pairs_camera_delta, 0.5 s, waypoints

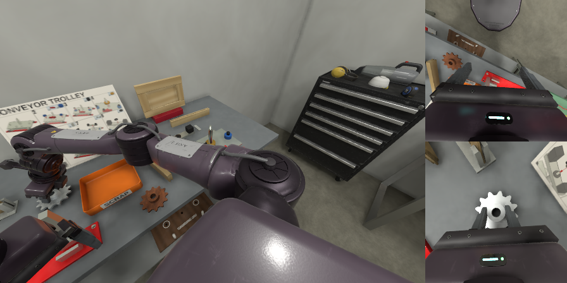R -604 196 529, -49 69 53, -16 -67 73, 40. L -247 222 221, 0 74 68, -46 60 -65, 110. Camera 536, 0 -74 -68

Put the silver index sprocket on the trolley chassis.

R: position x=+18 y=-48 z=-36 rotation rx=+0.0 ry=-0.2 rz=+0.2 grip=-40 | L: position x=+0 y=+1 z=-1 rotation rx=+0.1 ry=-0.1 rz=+0.1
